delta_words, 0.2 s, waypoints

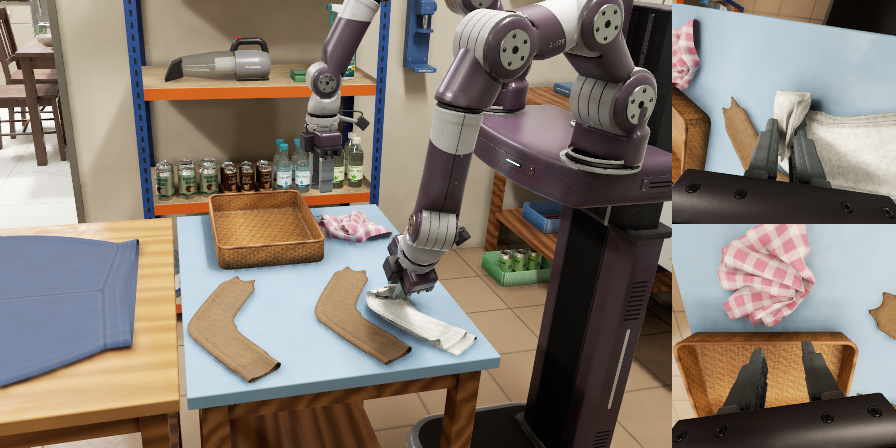R -18 466 1294, 0 100 0, 42 0 -91, 39. L 131 554 1001, -12 79 60, 31 60 -73, 17. Base. Camera 1398, 1 40 92, 100 -3 0

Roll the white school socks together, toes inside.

R right 0 L right 1 down 1 near 7 tipaway 3 ccw 3 tipleft 1 open 14 B500500500
